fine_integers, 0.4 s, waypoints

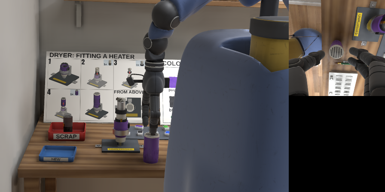R 522 73 125, 0 0 -100, 97 -26 0, 64, tips 0 -44 176, 15 42 178, -15 42 178. Camera -844 617 584, 91 -34 -24, -34 -94 4
52246,7296,12473,-24892,-19159,-33,6394,0,-4409,17603,1517,4232,17767,-1517,4239,17760

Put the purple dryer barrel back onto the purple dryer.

52038,7270,7982,-24894,-19158,-19,5432,0,-3659,17603,1517,3432,17768,-1517,3439,17760
